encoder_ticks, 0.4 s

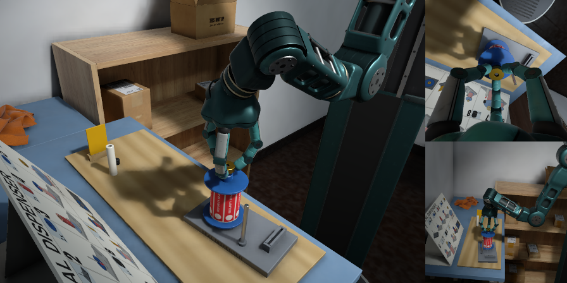R joints 15 12 105 -43 -109 -110, 408 -161 1009, 0 0 -100, 22 98 0, 24, tips 0 -19 152, 17 10 151, -19 11 152. Torso joints 842. Camera 827 84 1344, -72 -48 -51, -57 82 4
2220,2186,3246,1562,806,797,24,0,-19,152,17,10,151,-19,11,152,842

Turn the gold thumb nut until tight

2229,2148,3299,1630,927,616,29,0,-21,152,19,11,151,-22,12,152,842
